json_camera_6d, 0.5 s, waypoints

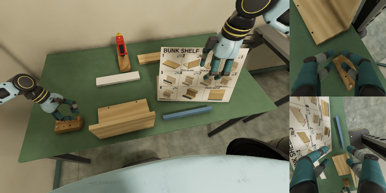R 226 -93 446, 0 51 86, -3 86 -51, 43, tips 19 -30 131, 19 29 132, -19 30 131, -19 -30 131. L -344 84 611, 45 58 68, -29 82 -50, 16, tips 19 16 131, 19 -16 131, -19 -16 131, -19 16 131. Base. Head -12 59. Camera 672, 0 -51 -86
{"right": {"position": [0.226, -0.093, 0.446], "rotation": [1.000, 0.023, -0.014, -0.027, 0.859, -0.510], "gripper": 0.043, "thumb": [0.019, -0.030, 0.131], "index": [0.019, 0.029, 0.132], "middle": [-0.019, 0.030, 0.131], "ring": [-0.019, -0.030, 0.131]}, "left": {"position": [-0.344, 0.084, 0.611], "rotation": [0.844, -0.025, -0.535, -0.292, 0.817, -0.497], "gripper": 0.016, "thumb": [0.019, 0.016, 0.131], "index": [0.019, -0.016, 0.131], "middle": [-0.019, -0.016, 0.131], "ring": [-0.019, 0.016, 0.131]}, "base": [0.000, 0.000, 0.000], "head": [-0.214, 1.028]}

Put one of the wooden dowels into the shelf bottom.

{"right": {"position": [0.226, -0.093, 0.445], "rotation": [1.000, 0.023, -0.015, -0.027, 0.860, -0.510], "gripper": 0.043, "thumb": [0.019, -0.029, 0.132], "index": [0.019, 0.030, 0.132], "middle": [-0.019, 0.029, 0.131], "ring": [-0.019, -0.030, 0.131]}, "left": {"position": [-0.341, 0.099, 0.635], "rotation": [0.847, -0.026, -0.531, -0.283, 0.823, -0.492], "gripper": 0.016, "thumb": [0.019, 0.016, 0.131], "index": [0.019, -0.016, 0.131], "middle": [-0.019, -0.016, 0.131], "ring": [-0.019, 0.016, 0.132]}, "base": [0.000, 0.000, 0.000], "head": [-0.214, 1.028]}
